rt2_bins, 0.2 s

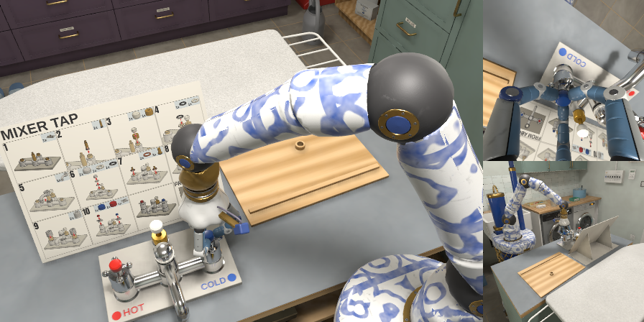R 364 339 109, 0 0 -100, 2 100 0, 17, tips 0 -17 131, 14 8 131, -14 8 131. Base. Camera -121 432 853, 64 -22 -73, -35 -94 -3

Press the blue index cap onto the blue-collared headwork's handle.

0 128 128 127 128 128 128 250 128 128 128 128 128 128 128 128 128 128 128 128
